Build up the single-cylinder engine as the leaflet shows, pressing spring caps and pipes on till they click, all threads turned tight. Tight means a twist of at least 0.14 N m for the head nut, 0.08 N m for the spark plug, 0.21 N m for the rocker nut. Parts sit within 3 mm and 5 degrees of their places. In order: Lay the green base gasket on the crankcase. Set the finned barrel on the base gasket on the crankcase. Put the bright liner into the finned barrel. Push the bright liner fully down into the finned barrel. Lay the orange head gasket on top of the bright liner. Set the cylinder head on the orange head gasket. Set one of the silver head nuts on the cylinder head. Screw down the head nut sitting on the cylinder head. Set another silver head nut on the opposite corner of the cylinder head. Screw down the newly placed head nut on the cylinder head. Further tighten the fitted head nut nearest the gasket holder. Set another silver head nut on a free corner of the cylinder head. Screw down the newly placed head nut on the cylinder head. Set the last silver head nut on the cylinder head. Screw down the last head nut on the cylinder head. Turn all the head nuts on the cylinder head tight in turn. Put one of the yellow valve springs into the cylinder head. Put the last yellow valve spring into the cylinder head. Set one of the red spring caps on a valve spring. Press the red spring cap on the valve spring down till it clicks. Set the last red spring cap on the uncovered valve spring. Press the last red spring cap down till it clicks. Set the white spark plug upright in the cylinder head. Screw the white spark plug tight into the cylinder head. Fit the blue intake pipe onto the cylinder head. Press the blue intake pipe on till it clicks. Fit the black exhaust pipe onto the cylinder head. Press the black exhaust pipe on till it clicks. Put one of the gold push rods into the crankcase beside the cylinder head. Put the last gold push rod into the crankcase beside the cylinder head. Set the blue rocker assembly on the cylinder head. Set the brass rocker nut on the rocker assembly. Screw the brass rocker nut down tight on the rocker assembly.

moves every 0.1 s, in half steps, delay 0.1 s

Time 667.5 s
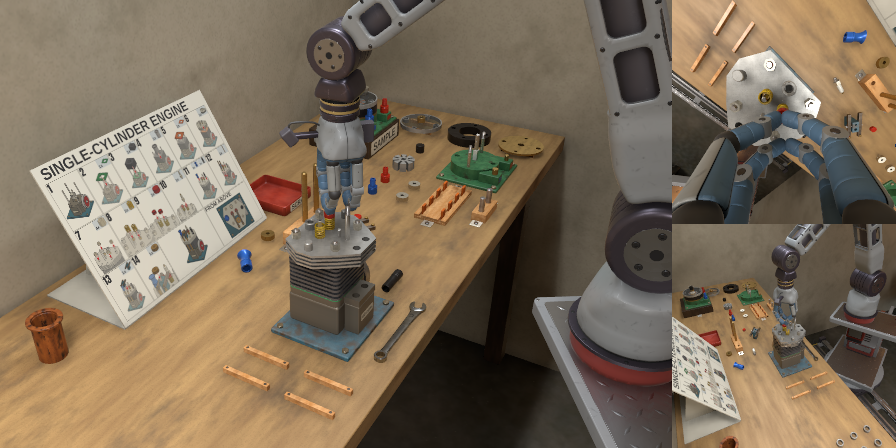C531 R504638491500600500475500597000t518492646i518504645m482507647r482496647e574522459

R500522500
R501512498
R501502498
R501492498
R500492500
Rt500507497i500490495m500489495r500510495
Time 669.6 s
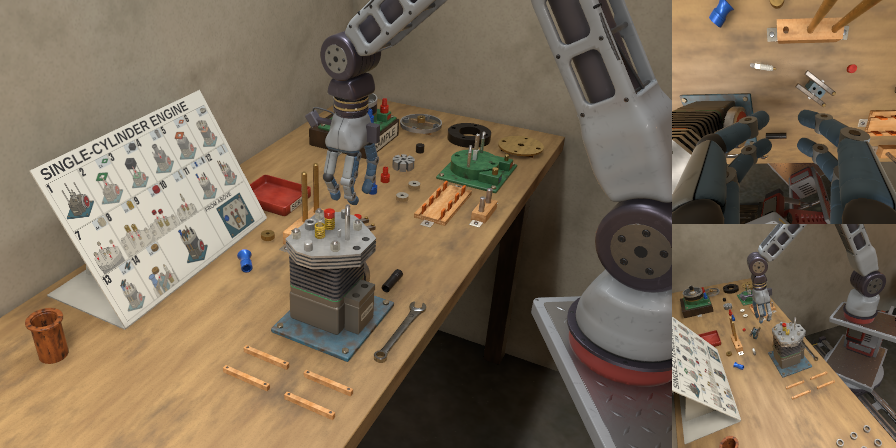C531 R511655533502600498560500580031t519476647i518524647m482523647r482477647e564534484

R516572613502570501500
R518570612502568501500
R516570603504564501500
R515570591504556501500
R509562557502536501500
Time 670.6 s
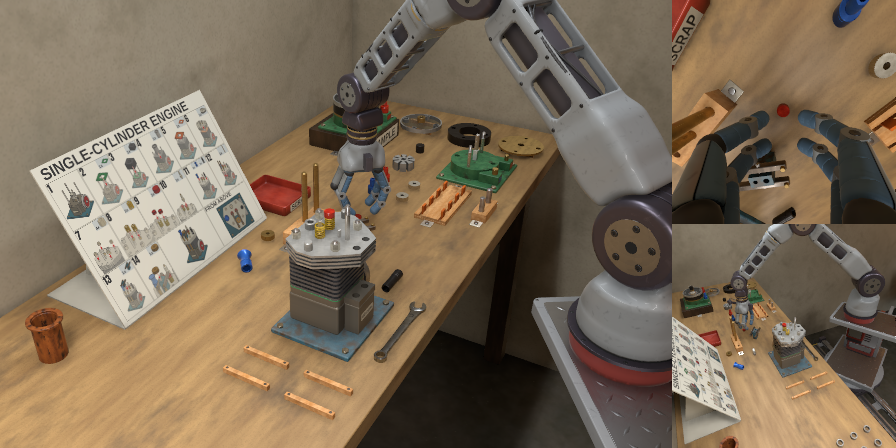C531 R515681564500600499597500526031t519476647i518524647m482524647r482477647e558555509

hold
R500500500
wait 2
R498520499
R498538496
R499544497
R500534500
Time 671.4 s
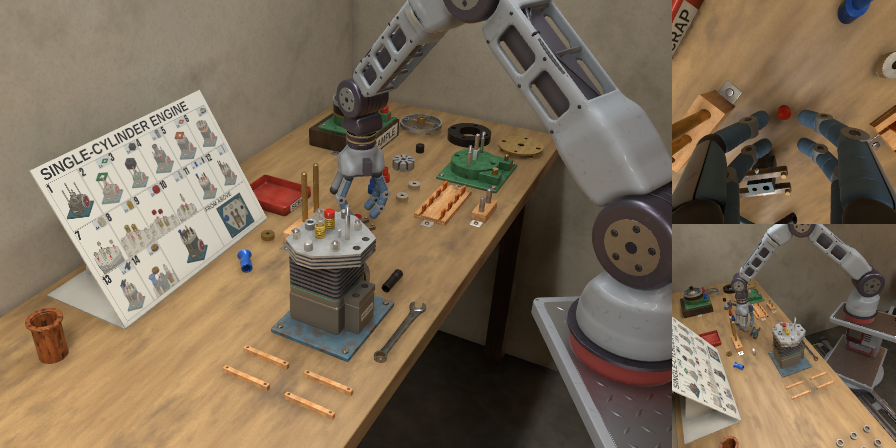C531 R515687564500600499597500526031t519476647i518524647m482524647r482477647e556558510

R500520500
R500508500
Rr500499500
hold
Rt500502500i500499500m500499500r500502500
R500504500t500505500i500495500m500495500r500505500
R500502500
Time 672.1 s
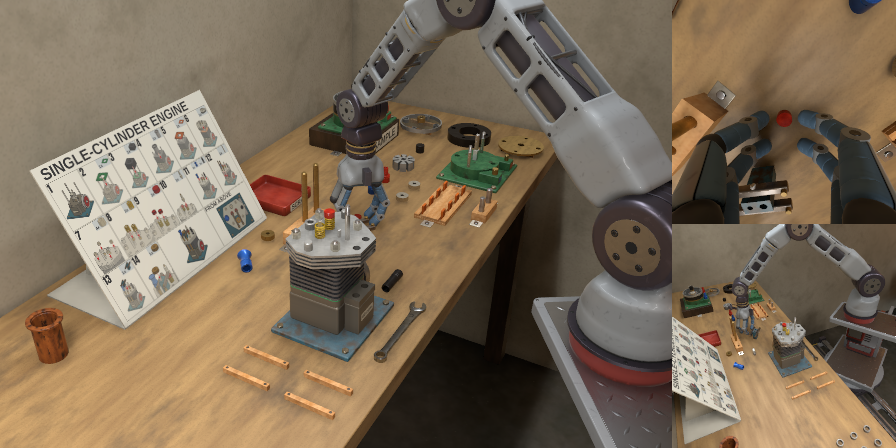C531 R515689564500600499597500526027t519479647i518522646m482522646r482479647e555559511

Rt500505500r500505500
R501502498t500505500i500495500m500495500r500505500
Rt500505500i500495500m500495500r500505500
Rt500506500r500505500
Rt500506500i500495500m500495500r500505500
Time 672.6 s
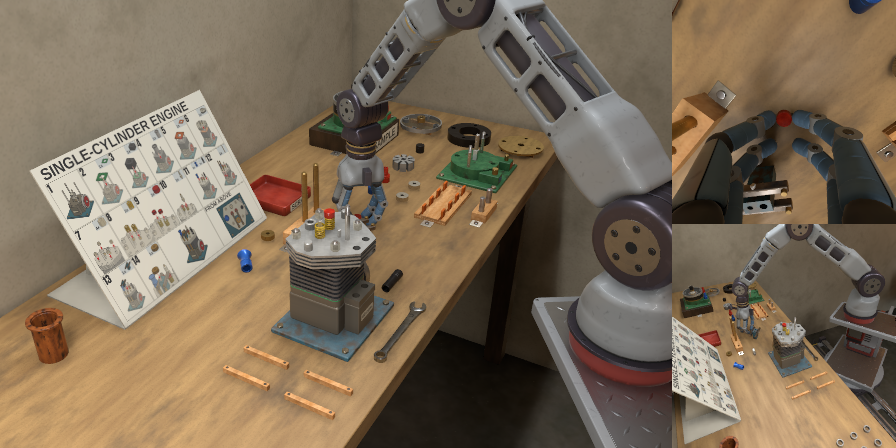C531 R515689564500600500597500526015t519485647i518517647m482515646r482486647e555559511

Rt500501500i500501500m500495500r500505500
Ri500500499r500505500
Ri500500499m500495500r500505500
Rm500495500r500505500
Rm500495500r500505500
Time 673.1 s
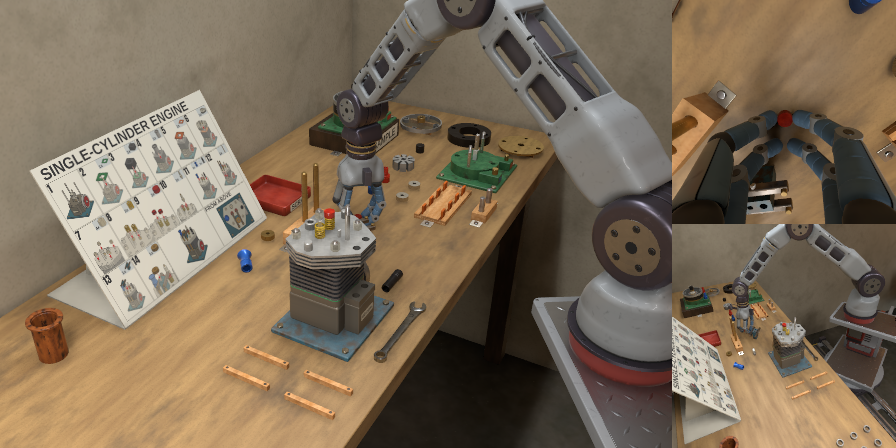C531 R515689564500600500597500526016t519486647i518517646m482509647r482492647e555559511

Ri500500501m500495500r500504500
Rt500504499i500497499m500498499r500503499
R500500500t500507497i500491497m500493496r500508496
R500492500t500510496i500487495m500489494r500512494
R500480500t500508497i500489496m500491495r500510495
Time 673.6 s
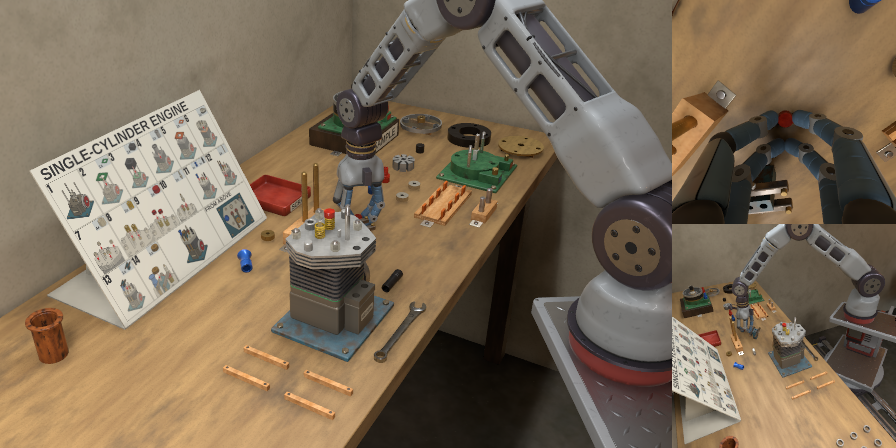C531 R515688564500600499597500526013t519488646i518516646m482507646r482495646e556559511

R500458500t500504499i500493498m500495498r500505498
R499438497t500503499i500495498m500496498r500504498
R495412482i500495499m500496499
R491400460
R485404427
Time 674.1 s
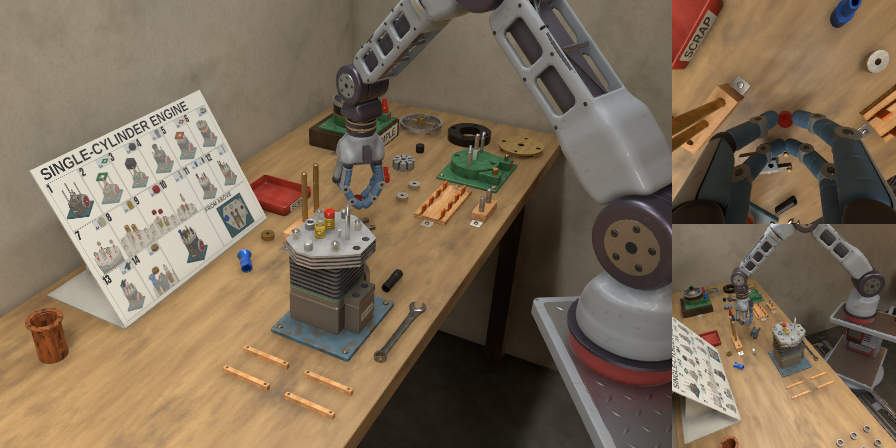C531 R514668558500600500597500526013t519487647i518517647m482507646r482494646e560548503

R478420402i500494498m500495498r500505498
R475432388498500499500r500504498
R475438385t500505499i500493498m500494498r500506498
R476440384t500505498i500492497m500493497r500507497
R476440384497500501500t500506498i500491497m500492497r500508497
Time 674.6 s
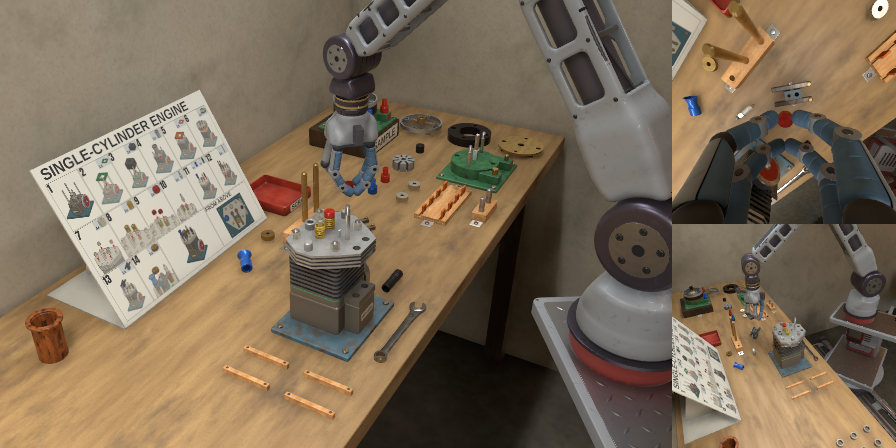C531 R508650529500600500597500526013t519488647i518517646m482507646r482494646e565533482

R474438383t500507497i500490496m500491496r500509496
R474440383t500508497i500488496m500490495r500510495
R474440383r500511495
R476440384m500490495
R475440385497500501500
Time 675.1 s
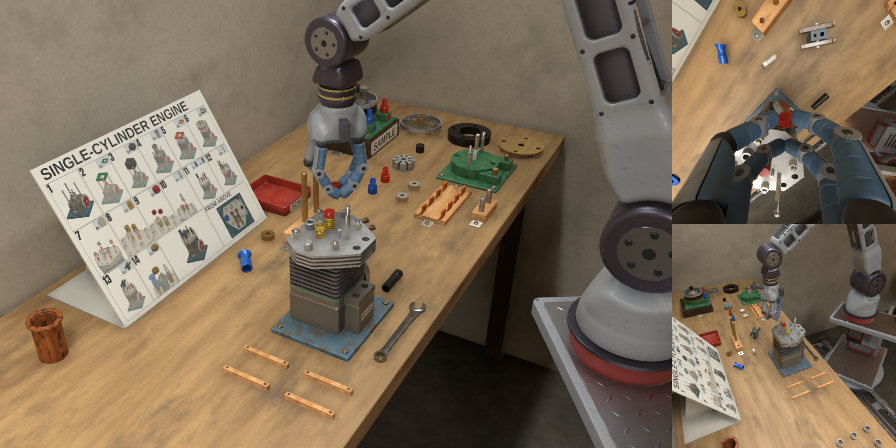C531 R501634499500600499597500526012t519488647i518516646m482506646r482495646e572524463

R475448388496500499500
R480478406
R484510428
R491536460
R495544482t500506498i500492498m500493498r500507497
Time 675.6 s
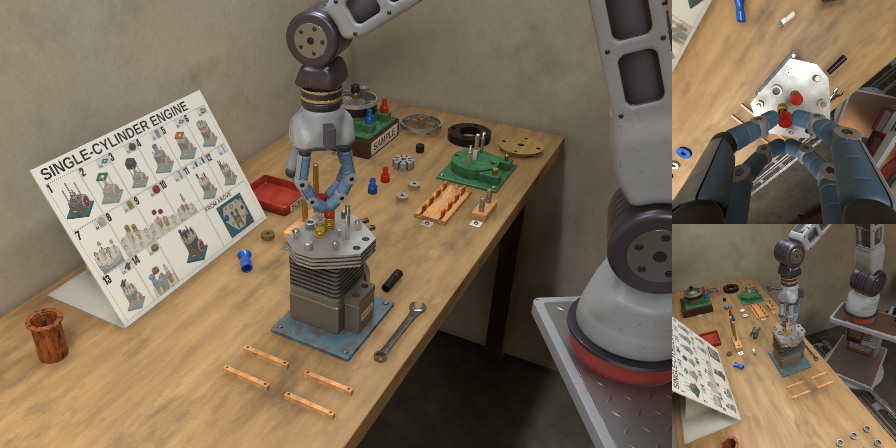C531 R497633480501600498597500526012t519488647i518516646m482506646r482495646e574522455

R499532497t500503499i500495499m500496499r500504499
Rr500504498
hold
Ri500494498
R500500500
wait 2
R497504498509502501500
